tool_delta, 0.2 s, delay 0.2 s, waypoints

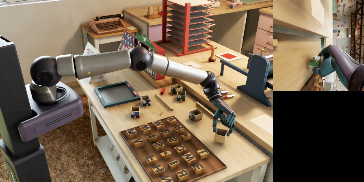R 344 739 956, -29 79 -54, 88 0 -47, 24, tips 15 19 124, 15 73 126, 6 44 66, -10 41 58, -21 39 53. Base. Camera 788, -1 49 87, 100 3 0

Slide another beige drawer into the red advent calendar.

R495419453479500473486t501513498i502487497m500501497r499502497l499502497 B500500500
